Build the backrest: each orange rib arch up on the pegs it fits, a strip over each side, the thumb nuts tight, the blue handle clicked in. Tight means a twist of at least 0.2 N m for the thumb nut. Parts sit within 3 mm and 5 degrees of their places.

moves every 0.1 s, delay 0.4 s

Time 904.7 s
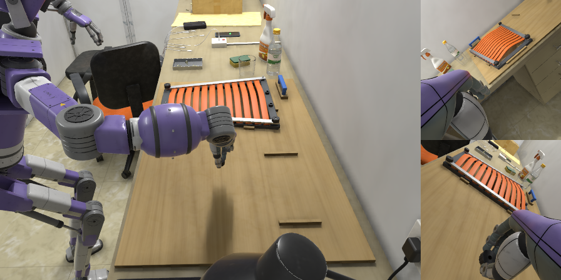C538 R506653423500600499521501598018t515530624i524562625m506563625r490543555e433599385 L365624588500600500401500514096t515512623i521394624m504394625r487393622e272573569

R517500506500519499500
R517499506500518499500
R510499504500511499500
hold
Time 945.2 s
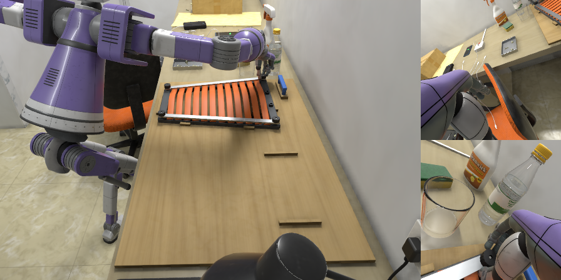C538 R557664580500600500563500577029t515525624i523568625m506569625r490540566e511602494 L342625626499600500410500456096t515512623i521394624m504394625r487393622e276573558

R501500501500458500500
R500500501500457500500
R500499500501468500500
R500500500
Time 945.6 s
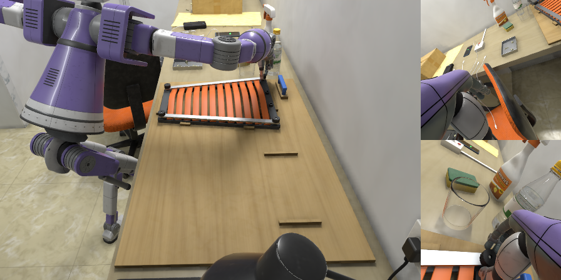C538 R557664579500600500533500594029t515525624i523568625m506569625r490540566e512603495 L342624626500600500410500456096t515512623i521394624m504394625r487393622e276573558

R500500500500497499500
hold
hold
hold
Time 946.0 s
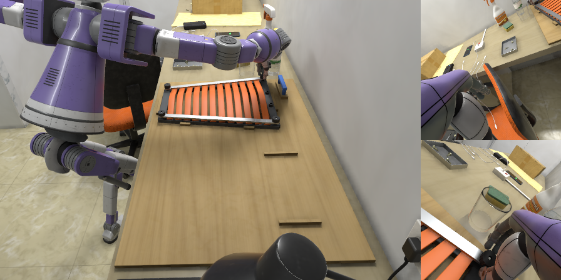C538 R557664580499600500479500598029t515525624i523568625m506569625r490540566e513608507 L342625626499600500410500456096t515512623i521394624m504394625r487393622e276573558

hold
R501500499t500503500i500497500m500497500
R502501499t500505500i500496500m500496500
Ri500495500m500496500
Rt500504500i501500500m500496500
R500500500t500499500i500501500m500499500
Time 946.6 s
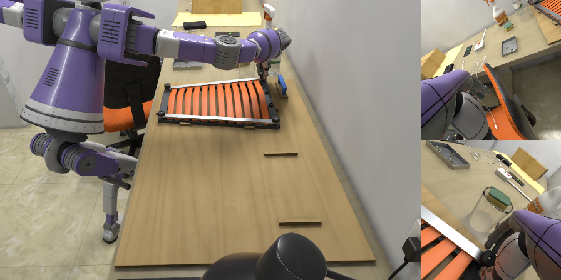C538 R557664580500600500476500597029t515525624i523568625m506569625r490540566e513608508 L342625626499600500410500456096t515512623i521394624m504394625r487393622e276573558

Rt501512497i499493498m500496498r500500499
R500500500500501500500t503522493i498488497m500491496r500500497
R500500500500503500500t502520493
R500500500500510500500t503522492i498488496m500490496r500500497e501495489
R500500500500518500500r500500497
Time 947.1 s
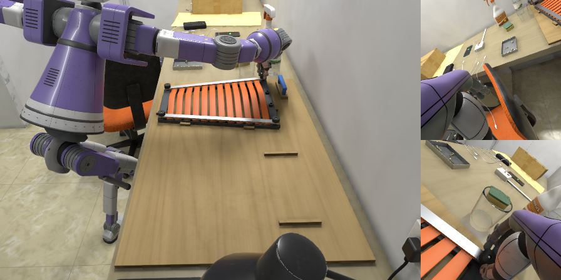C538 R558664579500600500476500597022t515528624i524566625m506565625r490540566e513608508 L342625626499600500410500456096t515512623i521394624m504394625r487393622e276573558

R500499500500523500500t504523491i498488496m499489495
R500500500500525500500t507527489i498487495m499487494r500500497
R500499500500525500500t509530487i498486495m499485493
R501499500501525500500t511531486i498486495m499484493r500501497
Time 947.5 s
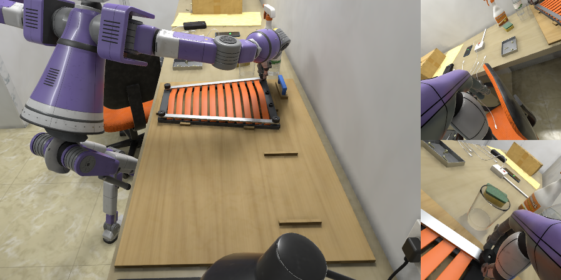C538 R558664579500600500485500599018t513531624i523564625m507564624r490540562e513607506 L342624626499600500410500456096t515512623i521394624m504394625r487393622e276573558

R502499500501525500500t512531486m498483492
R502499499500523500500t513531486i497488496m498482492
R502499500500515500500t515531487r500501499
R502499500500507499500
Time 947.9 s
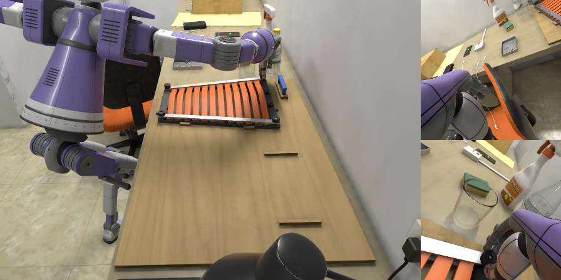C538 R557664579500600500519500598017t509532623i524562624m507566625r490540559e512604498 L342625626500600500410500456096t515512623i521394624m504394625r487393622e276573558

hold
Rt517530486i497488495r500501499
R503499499500502500500
R503499499500507500500
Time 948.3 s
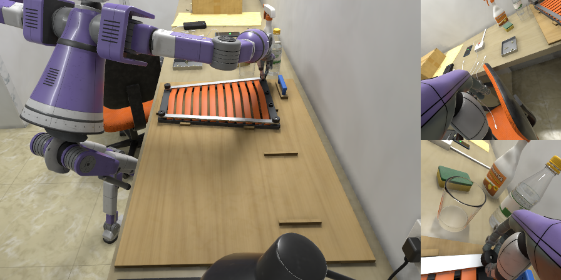C538 R557664580499600500542500591015t507533623i525561624m505565625r490542557e512602494 L342625626499600500410500456096t515512623i521394624m504394625r487393622e276573558

R503499500500512500500t518530486
R503499500500511500500
Rt519530486i496488495m500482492
hold
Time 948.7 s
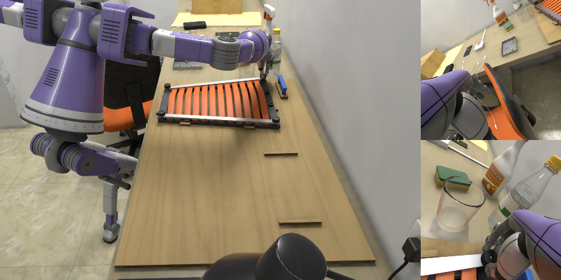C538 R557664579500600501545500589014t508533622i525560624m505565625r490543556e511602494 L342625626499600500410500456096t515512623i521394624m504394625r487393622e276573558

Rt520530486i496488495
Rt514523491i497491496m500486494
Rt506508498i499497499m500495498
Rt500499500i500501500m500501500
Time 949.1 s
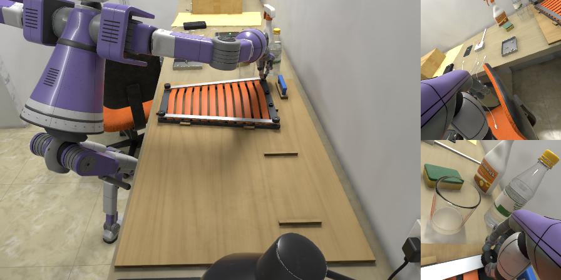C538 R557664580500600501554499584015t508533623i526560624m506565625r490543555e511602493 L342625626500600500410500456096t515512623i521394624m504394625r487393622e276573558

Rt500499500i500502500
R503499499t501499500i500502500m500502500
Rt501499500i499502500m500502500
Rt501497500i499503500m500503500
Ri499503500m500501500
Rm500499500
hold
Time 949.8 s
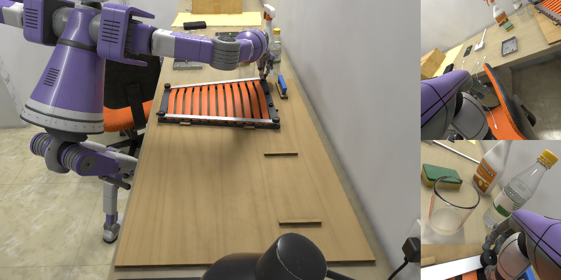C538 R557664580500600501554499584020t508530623i526563624m506567625r490543555e511602493 L342625626499600500410500456096t515512623i521394624m504394625r487393622e276573558

Rt502498500r500499503
Rt504498501i499501500r500499505
Rt505498501m500501500r500499506
Rt504499501i499502501r500499506
Rt503499501r500499505
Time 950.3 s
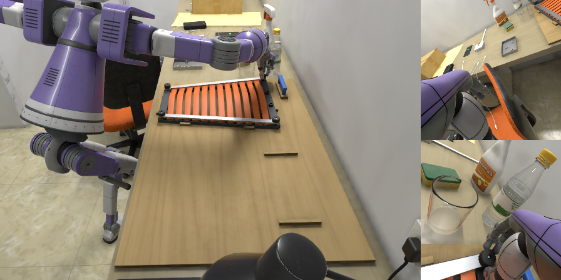C538 R558664579500600501555499584025t508528623i525566624m506568625r490543555e511602493 L342624626499600500410500456096t515512623i521394624m504394625r487393622e276573558

hold
R499501500499500500500m501500500r500499502
hold
hold
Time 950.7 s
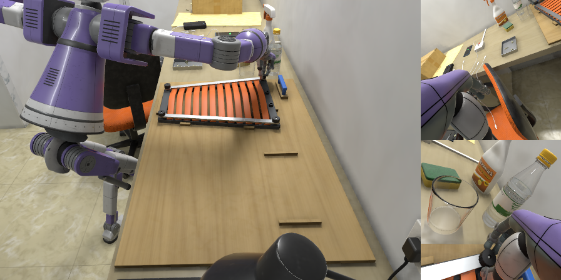C538 R558664579500600501555500584028t513525624i524568625m506569625r490541562e511602493 L342624626499600500410500456096t515512623i521394624m504394625r487393622e276573558

hold
R501497500i500501500
R501492500m500501501
R500482500
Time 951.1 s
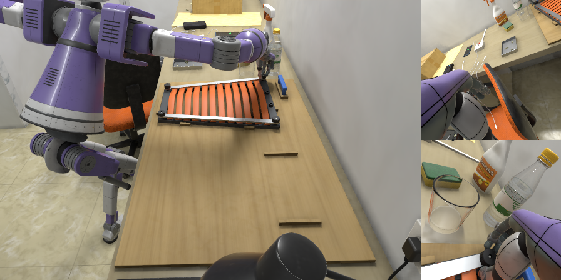C538 R557664579500600500555500584029t515524625i524569625m506569625r490540566e511602494 L342625626499600500410500456096t515512623i521394624m504394625r487393622e276573558

R500474500
R501477502500502500500
R502486503500503500500
R502494503500503500500
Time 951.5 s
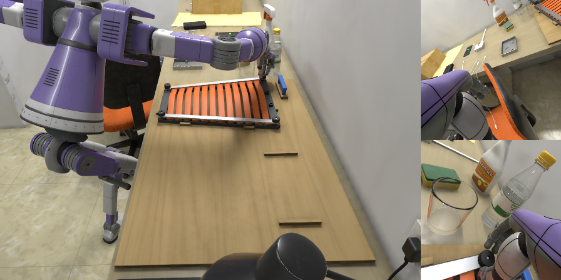C538 R557662579500600500555500584030t515524625i524570625m507569625r490540566e511602494 L342625626499600500410500456096t515512623i521394624m504394625r487393622e276573558

R501498501
R500500500
hold
B499500499
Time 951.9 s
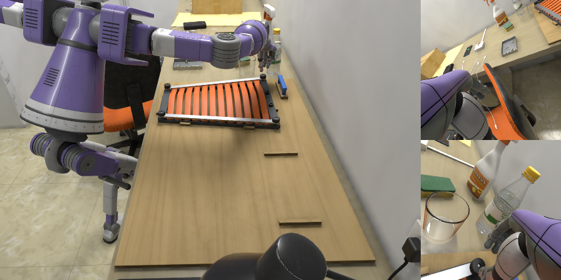C538 R558654580500600500557500582030t515524625i524570625m507570626r490540566e512600493 L342625626499600500410500456096t515512623i521394624m504394625r487393622e276573558

B493501488
B482502471
B472503455
B468503451
B472502457
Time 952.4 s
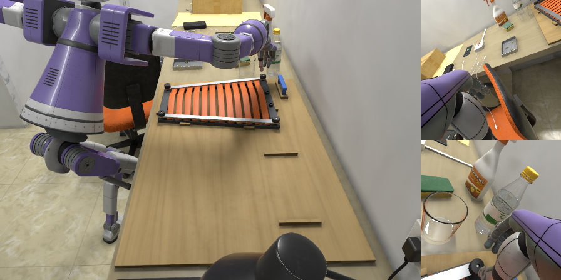C538 R558654580500600500558500582030t515524625i524570625m507570626r490540566e512600493 L342625626499600500410500456096t515512623i521394624m504394625r487393622e276573558

B484501475
hold
hold
hold
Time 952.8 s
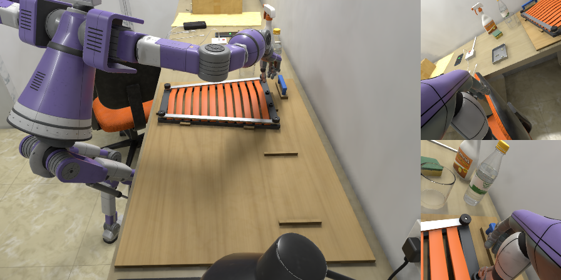C538 R558654548500600500567500574030t515525625i524570625m507570626r490540566e502600472 L349624621500600500406500467096t515512623i521394624m504394625r487393622e275573562

hold
hold
hold
R501500501500501500500
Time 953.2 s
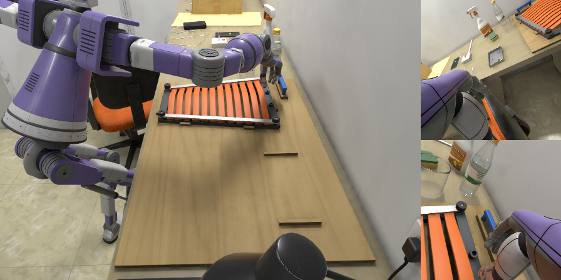C538 R557654542500600500569500572030t515525625i524570625m507570626r490540566e498600463 L351625620499600500405500470096t515512623i521394624m504394625r487393622e275573563

R506499506500508500500
R512499513500515500500
R515498517500519500500
R516498517500520500500
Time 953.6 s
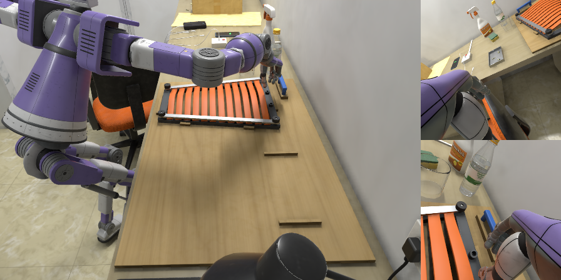C538 R557654542500600500569500572030t515525625i524570625m507570626r490540566e498600463 L350625620500600500405500470096t515512623i521394624m504394625r487393622e275573563

R515498516500520499500
R515498516500520499500
R515499517500520500500
R515499517499520500500
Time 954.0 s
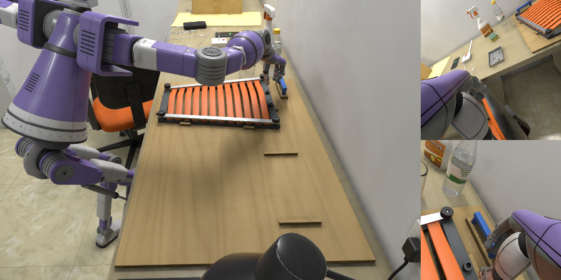C538 R562653547499600500583500556030t515525625i524570625m507570626r490540566e500602469 L350625620499600500405500470096t515512623i521394624m504394625r487393622e275573563

R515499516499519499500
R515500516500519499500
R513506514500517499500
R509512511500513499500
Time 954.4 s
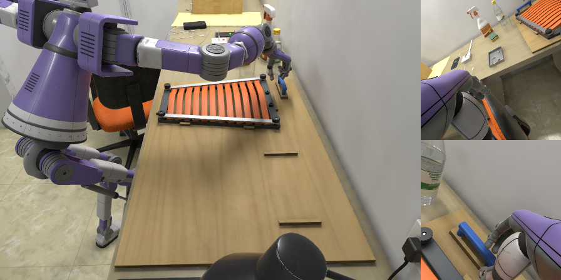C538 R569653554499600501595501530030t515525625i524570625m507570626r490540566e503604482 L350624620499600500405500470096t515512623i521394624m504394625r487393622e275573563

R505510505499507499500
R502504501
hold
hold
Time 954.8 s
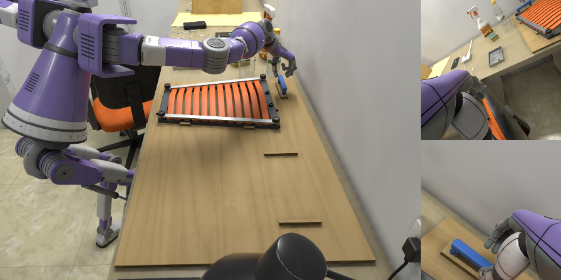C538 R574654560500600500600500505030t515525625i524570625m507570626r490540566e503605497 L350624620499600500405500470096t515512623i521394624m504394625r487393622e275573563

hold
hold
R501500501
R501500502
hold
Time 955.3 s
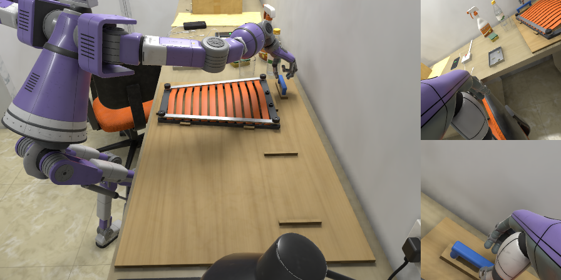C538 R575656560500600500600500501030t515525625i524570625m507570626r490540566e502606501 L350625620500600500405500470096t515512623i521394624m504394625r487393622e275573563

hold
R500500500
hold
R500504499
R501512498501501501500
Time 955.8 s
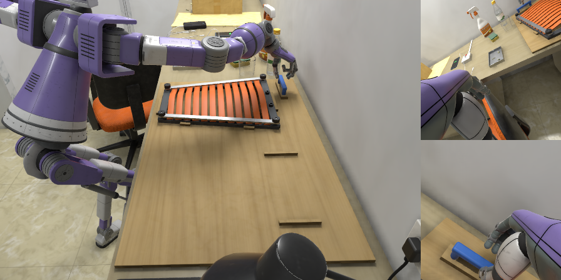C538 R575656561500600500600500501030t515525625i524570625m507570626r490540566e502606502 L350625620500600500405500470096t515512623i521394624m504394625r487393622e275573563

R501517497
R501516498e500502501
R500511499500501500500
hold
hold
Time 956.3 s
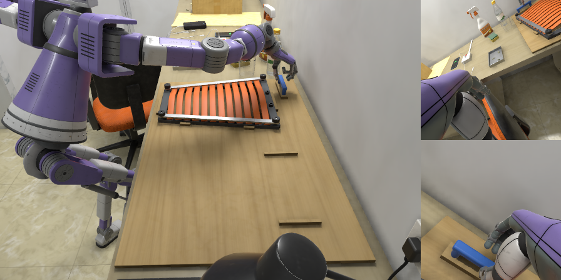C538 R576659560500600500600500500030t515525625i524570625m507570626r490540566e502607502 L350624620500600500405500470096t515512623i521394624m504394625r487393622e275573563

R500501499
hold
Rt500506500i500495500m500494500
hold
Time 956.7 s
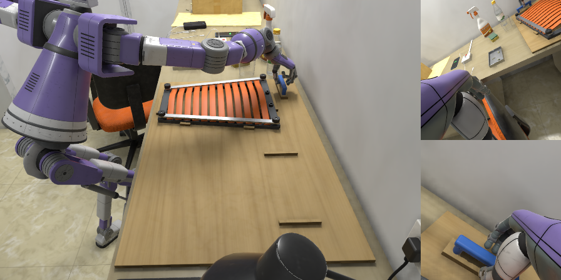C538 R576663560500600501600500499030t515525625i524570625m507570626r490540566e502608502 L350624620500600500405500470096t515512623i521394624m504394625r487393622e275573563

Rt500506500i500494500m500494499
Rt500505500i500494500m500494500
Rt500505500i500494500m500494500
Rt500500499i499494500m500499500
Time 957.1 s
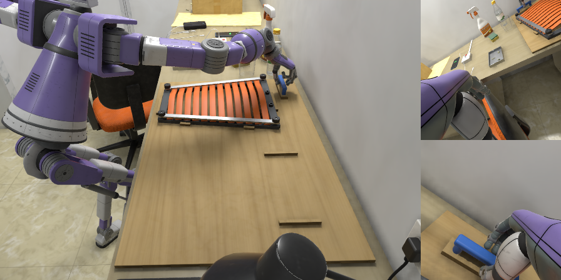C538 R576663560500600501600500499024t515527625i524567626m507567626r490540566e502608502 L350624620500600500405500470096t515512623i521394624m504394625r487393622e275573563

Rt501507498i499497499m499497498
Rt502519494i498493497m499492496r500500498
Rt503529489i498489495m499488494r500500497
Rt503529488i498487495m499487494r500500497
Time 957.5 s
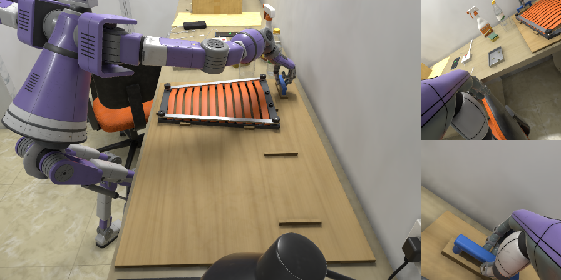C538 R576663560500600501600500499015t515531625i524561626m507561626r490540566e502608502 L350624620500600500405500470096t515512623i521394624m504394625r487393622e275573563

Ri498486494m499486493r500500497
Rr500500497
Rr500500497
Ri497486495r500497501
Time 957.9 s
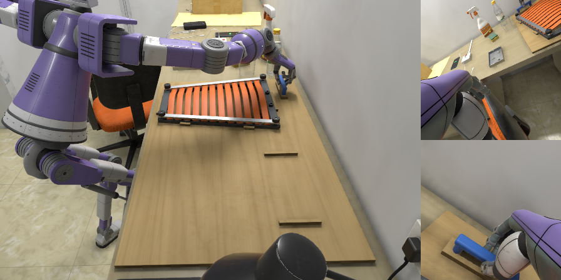C538 R576663560500600501600500499012t515533624i524561625m506561625r490540564e502608502 L350624620500600500405500470096t515512623i521394624m504394625r487393622e275573563

Rr500497501
Rr500497502
Rr500498502
Rr500498502
Rr500498502
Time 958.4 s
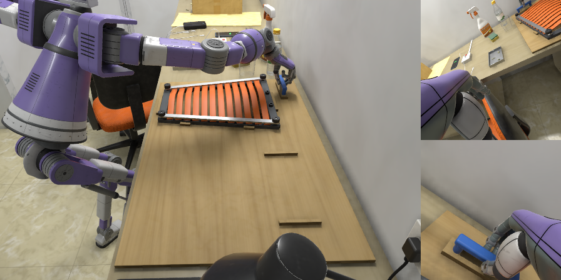C538 R576663560500600501600500499012t515534624i524561625m506561625r490539560e502608502 L350624620500600500405500470096t515512623i521394624m504394625r487393622e275573563

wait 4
R500496500
R500490500
R501476500
R499465498
R492464489
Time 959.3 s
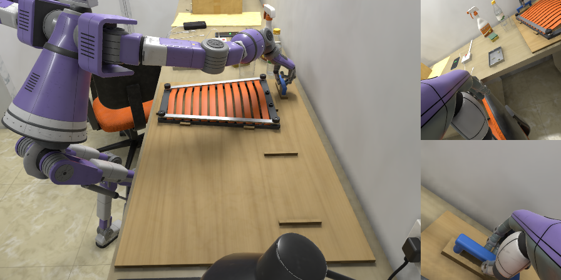C538 R576663560500600501600500499012t515534624i523561625m506561625r490534565e502608502 L350624620500600500405500470096t515512623i521394624m504394625r487393622e275573563

R484472477499500500500
R476484466
R471494460499500500500
R470501459
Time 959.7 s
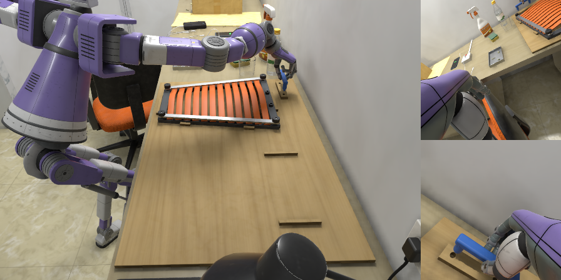C538 R576654560500600501600500499012t515534624i523561625m506561625r490534565e503605501 L350625620500600500405500470096t515512623i521394624m504394625r487393622e275573563

R472506463
R482515476499499501500
R491522488e497500488
R497519496e499500496
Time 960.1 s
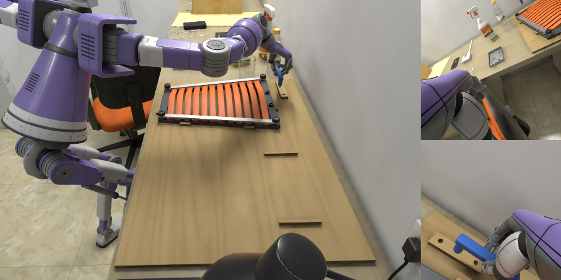C538 R567646548501600500600499499012t515534624i523561625m506561625r490534565e503602483 L350625620500600500405500470096t515512623i521394624m504394625r487393622e275573563

hold
hold
hold
R499504499
